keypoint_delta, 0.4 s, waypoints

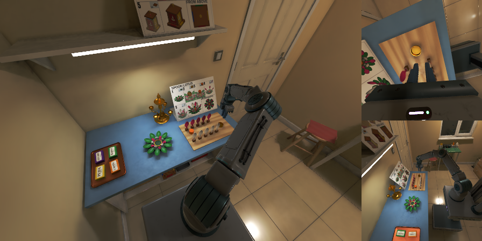R 322 676 703, 0 100 0, 19 0 -98, 17. Base. Camera 1627, 0 72 69, 100 0 0

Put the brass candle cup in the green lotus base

R522564506493501497510501502 B500500500
